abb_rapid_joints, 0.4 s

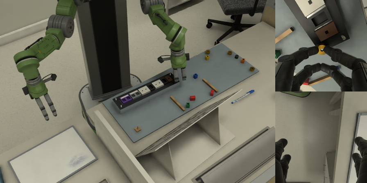R joints 35 -21 75 53 128 137 79, 405 -429 92, 1 0 -100, 97 25 1, 126, tips 18 -74 147, 18 74 147, -18 74 147, -18 -74 147. L joints -4 -30 79 54 36 -125 25, 464 198 73, 6 13 -99, -93 37 -1, 8, tips 21 12 143, 18 -12 145, -18 -5 142, -18 4 142. Torso joints 677. Base. Camera 1370 -361 1129, -63 24 -74, 37 93 -2
T_ROB_R: MoveAbsJ [35.1,-21.3,75.4,53.4,128.5,136.8,78.5], vmax, fine, tool0;
T_ROB_R: g_MoveTo 126.1;
T_ROB_R: Set_thumb [18.4,-73.8,146.7];
T_ROB_R: Set_index [18.4,73.7,146.7];
T_ROB_R: Set_middle [-18.4,73.7,146.7];
T_ROB_R: Set_ring [-18.4,-73.7,146.7];
T_ROB_L: MoveAbsJ [-4.3,-30.1,79.3,54.0,36.5,-124.9,25.1], vmax, fine, tool0;
T_ROB_L: g_MoveTo 8.1;
T_ROB_L: Set_thumb [21.2,11.7,142.6];
T_ROB_L: Set_index [18.4,-12.3,144.8];
T_ROB_L: Set_middle [-18.4,-5.0,142.2];
T_ROB_L: Set_ring [-18.4,4.3,142.5];
Set_torso [677.5];
Set_base [0.0,0.0,0.0];

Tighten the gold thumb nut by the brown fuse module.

T_ROB_R: MoveAbsJ [34.7,-21.1,75.5,53.1,128.1,137.1,78.7], vmax, fine, tool0;
T_ROB_R: Set_index [18.4,73.6,146.7];
T_ROB_R: Set_middle [-18.4,73.6,146.7];
T_ROB_R: Set_ring [-18.4,-73.6,146.7];
T_ROB_L: MoveAbsJ [-4.4,-28.8,76.2,52.0,33.3,-122.5,27.5], vmax, fine, tool0;
T_ROB_L: g_MoveTo 17.1;
T_ROB_L: Set_thumb [19.3,18.9,146.7];
T_ROB_L: Set_index [18.4,-19.0,146.7];
T_ROB_L: Set_middle [-18.4,-18.8,146.4];
T_ROB_L: Set_ring [-18.4,18.7,146.7];
Set_torso [676.0];
Set_base [0.0,-0.1,0.0];
